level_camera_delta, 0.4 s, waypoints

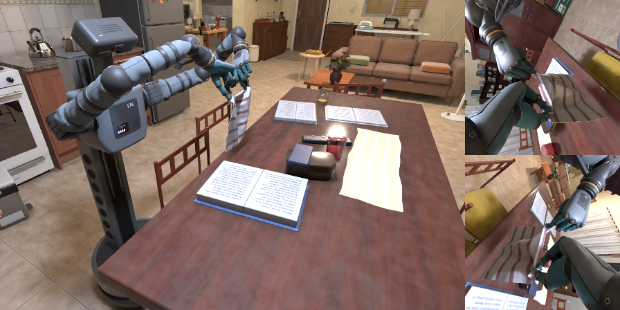R -3 300 942, 43 87 -24, 52 -2 85, 0, tips 15 31 123, 19 45 124, 6 45 62, -10 43 56, -22 42 51. L 60 300 1069, 45 87 -22, 41 2 91, 0, tips 15 -39 124, 23 -49 125, 6 -45 63, -10 -43 56, -22 -42 51. Camera 568, 1 50 86, 100 -1 0

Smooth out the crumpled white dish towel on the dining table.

R480480420496500494500t501512496i501488494m500500500r500500500l500500500 L480483420497500494500t502486495i496513494m500500500r500500500l500500500
